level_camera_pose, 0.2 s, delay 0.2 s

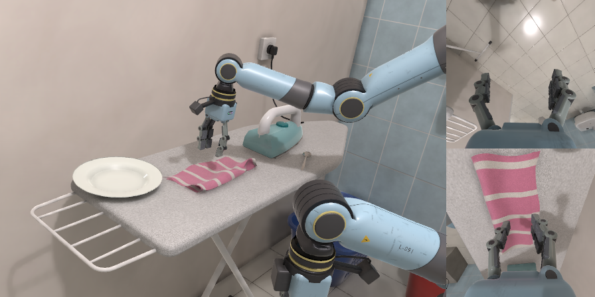R 29 477 1109, -7 100 1, -74 -6 66, 43. L 169 519 509, 0 100 0, 7 0 -100, 104. Camera 1426, 5 39 92, 99 -12 0
R507619527493600501426494566043 L542630377500600500507500400104

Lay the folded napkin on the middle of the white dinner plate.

R497624515488599500426491566043
